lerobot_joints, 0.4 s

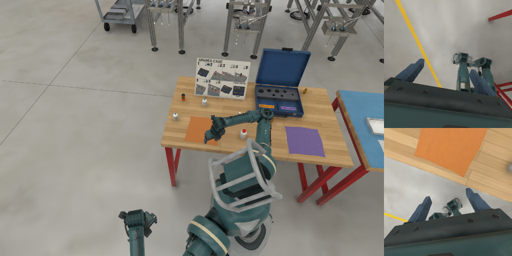R joints 91 71 -77 132 86 -99 87, 367 -285 166, 21 -10 -97, -45 -89 0, 84. L joints 14 101 7 130 112 -99 41, 289 352 216, 0 0 -100, 0 -100 0, 110. Torso joints 332. Base. Camera -22 405 1272, 39 -48 -79, -78 -62 0
{"right_j1.pos": 90.8, "right_j2.pos": 71.0, "right_j3.pos": -77.1, "right_j4.pos": 132.5, "right_j5.pos": 86.1, "right_j6.pos": -99.3, "right_j7.pos": 87.0, "right_grip.pos": 76, "left_j1.pos": 13.7, "left_j2.pos": 100.8, "left_j3.pos": 7.2, "left_j4.pos": 130.2, "left_j5.pos": 111.9, "left_j6.pos": -98.8, "left_j7.pos": 41.4, "left_grip.pos": 100, "t1.pos": 332.4, "forward.pos": 0.0, "left.pos": 0.0, "turn_left.pos": 0.0}

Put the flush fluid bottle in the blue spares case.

{"right_j1.pos": 88.3, "right_j2.pos": 89.8, "right_j3.pos": -75.8, "right_j4.pos": 137.1, "right_j5.pos": 81.7, "right_j6.pos": -96.6, "right_j7.pos": 80.6, "right_grip.pos": 70, "left_j1.pos": 13.7, "left_j2.pos": 100.8, "left_j3.pos": 7.2, "left_j4.pos": 130.3, "left_j5.pos": 111.9, "left_j6.pos": -98.8, "left_j7.pos": 41.4, "left_grip.pos": 100, "t1.pos": 332.4, "forward.pos": 0.1, "left.pos": 0.1, "turn_left.pos": 0.0}
